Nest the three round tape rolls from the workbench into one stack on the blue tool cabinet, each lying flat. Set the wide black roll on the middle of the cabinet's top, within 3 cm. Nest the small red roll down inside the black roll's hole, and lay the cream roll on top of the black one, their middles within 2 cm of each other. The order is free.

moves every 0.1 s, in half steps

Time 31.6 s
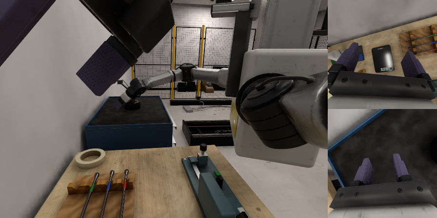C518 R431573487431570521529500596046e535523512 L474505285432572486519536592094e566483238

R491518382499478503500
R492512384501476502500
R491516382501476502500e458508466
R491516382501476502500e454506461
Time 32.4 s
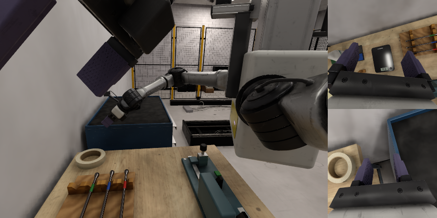C518 R427580438426568498497500600046e518529497 L474504285432572486519536592094e566484238

R491514382499480503500e450514439
R493518388498482501500e455516440
R495512398501486502500e459512440
R496512412501488502500
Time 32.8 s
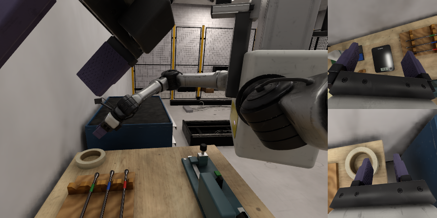C518 R425583415426567489485500599046e508531484 L474504285432572486519536592094e566484238

R495510429500492500500
R498504460500496500500
R499502485
hold
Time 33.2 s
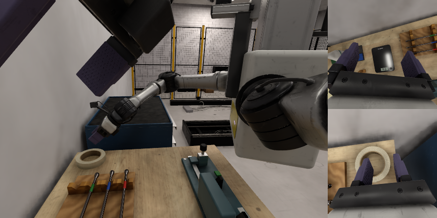C518 R425584407427567487482500598046e504533478 L474504285432572486519536592094e566484238

hold
R490520502
R479540501
R477548502e493524481
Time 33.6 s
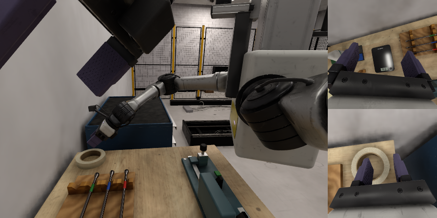C518 R422589407427567487482500598046e504536477 L474504285432572486519536592094e566484238

R481544501498500501500
R485536501
R492534501500500500460
R496526499500500500460
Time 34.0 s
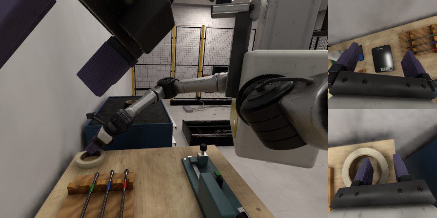C518 R419597408427567487482500598046e503541474 L474504285432572486519536592094e566484238

R497520499500500500460
R498512501
hold
R500500500500500500464
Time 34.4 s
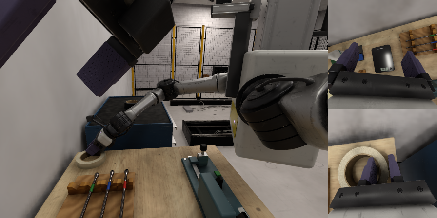C518 R419599408427567487482500598023e503543473 L474504285432572486519536592094e566484238

hold
hold
hold
hold
R500480500
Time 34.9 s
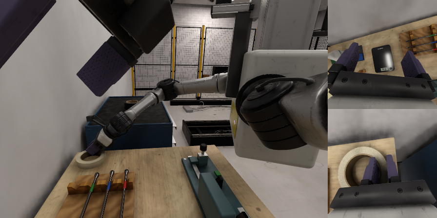C518 R419599408427567487482500598021e503543473 L474504285432572486519536592094e566484238

R499460498
R498442501e496458508
R498434501e496452508
R498422501e500448511
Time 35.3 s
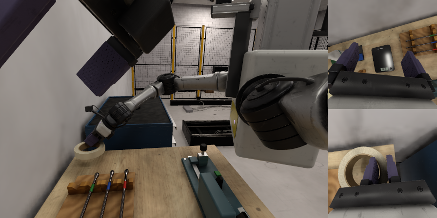C518 R419586408427567487482500598021e503536475 L474504285432572486519536592094e566484238

R500422500e502450512
R500448500e499464504
R500482500e501486502
hold
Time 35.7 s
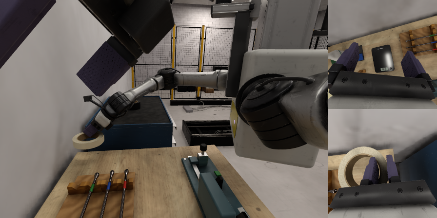C518 R419577408427567487482500598021e503528476 L474504285432572486519536592094e566484238

hold
hold
hold
R505494532500504500500 Le501510502
